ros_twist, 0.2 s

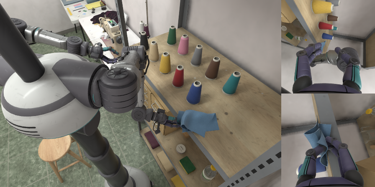R 157 -335 -4, 9 -96 -26, -2 26 -97, 0, tips 0 -2 95, 8 0 97, -8 -3 95. L 307 -23 173, 22 -92 -34, 8 -33 94, 25, tips 0 19 96, 8 -18 96, -8 -18 97. Camera -204 -333 613, 59 25 -77, 30 -95 -8

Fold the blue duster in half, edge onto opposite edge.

right_twist: {linear: {x: 0.007, y: 0.011, z: 0.022}, angular: {x: 0.00, y: 0.00, z: -0.04}}
right_gripper: {position: 0.000}
right_thumb: {thumb_x: 0.000, thumb_y: 0.000, thumb_z: 0.000}
right_index: {index_x: 0.000, index_y: 0.000, index_z: 0.000}
right_middle: {middle_x: 0.000, middle_y: 0.000, middle_z: 0.000}
left_twist: {linear: {x: 0.000, y: 0.000, z: 0.000}, angular: {x: 0.00, y: 0.00, z: 0.00}}
left_gripper: {position: 0.025}
left_thumb: {thumb_x: 0.000, thumb_y: 0.000, thumb_z: 0.000}
left_index: {index_x: 0.000, index_y: 0.000, index_z: 0.000}
left_middle: {middle_x: 0.000, middle_y: 0.000, middle_z: 0.000}
